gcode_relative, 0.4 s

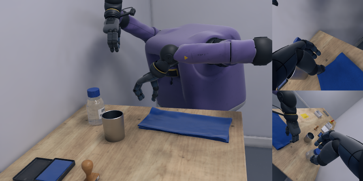R 531 133 282, 0 0 -100, 61 80 0, 34, tips 17 16 105, 26 65 106, 7 65 106. L 480 273 99, 3 -3 -100, -61 79 -4, 34, tips 17 -15 105, 26 -65 107, 7 -65 107. Camera 938 1148 478, -40 -85 -33, -89 45 -8

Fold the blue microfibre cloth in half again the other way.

T1 G91 G1 X-0.1 Y-0.2 Z0.1 A0.0 B0.0 C0.0 S33.8
T2 G91 G1 X-54.4 Y72.7 Z4.9 A0.7 B0.5 C0.1 S34.0
